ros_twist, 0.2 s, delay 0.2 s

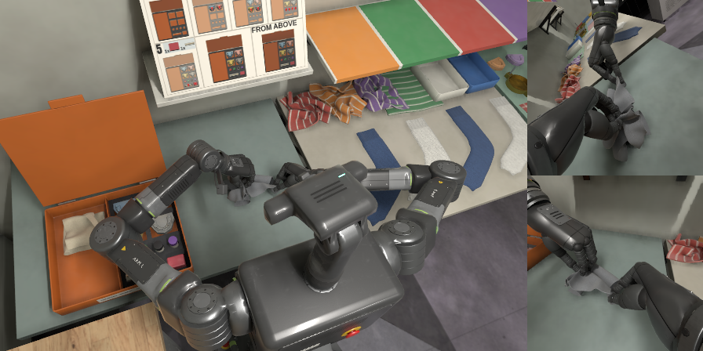R 392 -91 860, 1 58 -81, 100 -1 0, 0, tips 14 42 126, 16 53 126, 6 45 63, -10 43 56, -22 42 51. L 431 11 868, 0 -2 -100, -1 100 -2, 1, tips 16 -41 123, 22 -57 126, 4 -55 125, -13 -52 122, -28 -52 109. Base. Camera -114 215 1901, 46 -23 -86, -34 -94 7

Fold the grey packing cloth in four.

right_twist: {linear: {x: -0.007, y: -0.052, z: -0.026}, angular: {x: -0.12, y: 0.00, z: 0.11}}
right_gripper: {position: 0.001}
right_thumb: {thumb_x: 0.000, thumb_y: 0.000, thumb_z: 0.000}
right_index: {index_x: 0.000, index_y: 0.000, index_z: 0.000}
right_middle: {middle_x: 0.000, middle_y: 0.000, middle_z: 0.000}
right_ring: {ring_x: 0.000, ring_y: 0.000, ring_z: 0.000}
right_little: {little_x: 0.000, little_y: 0.000, little_z: 0.000}
left_twist: {linear: {x: -0.009, y: -0.049, z: -0.054}, angular: {x: 0.00, y: 0.00, z: 0.00}}
left_gripper: {position: 0.000}
left_thumb: {thumb_x: 0.000, thumb_y: 0.000, thumb_z: 0.000}
left_index: {index_x: 0.000, index_y: 0.000, index_z: 0.000}
left_middle: {middle_x: 0.000, middle_y: 0.000, middle_z: 0.000}
left_ring: {ring_x: 0.000, ring_y: 0.000, ring_z: 0.000}
left_little: {little_x: 0.000, little_y: 0.000, little_z: 0.000}
cmd_vel: {linear: {x: 0.000, y: 0.000}, angular: {z: 0.00}}
